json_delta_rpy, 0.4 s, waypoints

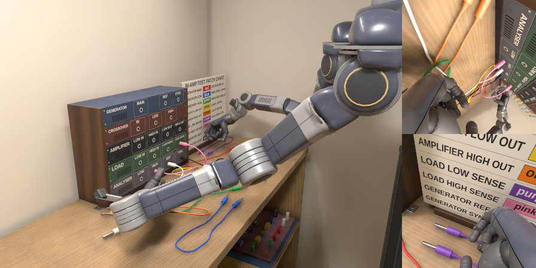R 548 -495 864, 9 43 -90, 98 -20 0, 12, tips 17 28 107, 17 66 108, 6 44 75, -10 40 66, -21 39 60. L 551 53 933, -6 -91 41, -13 42 90, 11, tips 18 -28 106, 17 -66 108, 7 -43 75, -10 -40 66, -21 -39 59. Base. Camera 198 837 1311, 28 -92 -28, -96 -29 -1

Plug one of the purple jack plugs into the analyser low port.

{"right": {"position": {"x": 8.6, "y": 34.5, "z": -41.0}, "rotation": {"roll": 0.1, "pitch": 0.1, "yaw": -0.5}, "grip": 0.13, "index": {"index_x": -0.1, "index_y": -0.1, "index_z": 0.0}, "middle": {"middle_x": 0.0, "middle_y": 0.0, "middle_z": -0.1}, "ring": {"ring_x": 0.0, "ring_y": 0.1, "ring_z": 0.0}, "little": {"little_x": 0.3, "little_y": 0.0, "little_z": 0.2}}, "left": {"position": {"x": -0.1, "y": 0.0, "z": 0.1}, "thumb": {"thumb_x": 0.0, "thumb_y": 0.4, "thumb_z": 0.3}, "index": {"index_x": -0.2, "index_y": -0.2, "index_z": 0.0}, "middle": {"middle_x": 0.0, "middle_y": -0.1, "middle_z": 0.2}, "little": {"little_x": -0.5, "little_y": -0.2, "little_z": -0.3}}}
